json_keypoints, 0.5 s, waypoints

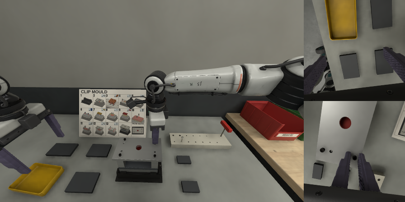R 455 -17 158, 0 0 -100, 100 6 0, 17. L 393 394 179, 0 0 -100, 100 -4 0, 128. Base. Camera 160 -1 527, 86 -1 -51, -1 -100 0
{"right": {"points": [454.6, -17.2, 278.2, 436.7, -18.2, 158.1, 473.5, -16.0, 158.3]}, "left": {"points": [392.9, 394.1, 298.8, 467.2, 391.1, 179.1, 319.3, 396.6, 178.6]}, "base": [0.0, 0.0, 0.000]}

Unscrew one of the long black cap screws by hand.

{"right": {"points": [456.1, -17.1, 278.3, 445.7, -18.0, 158.3, 465.6, -16.1, 158.3]}, "left": {"points": [392.7, 394.1, 298.5, 467.1, 391.0, 178.8, 319.2, 396.5, 178.3]}}
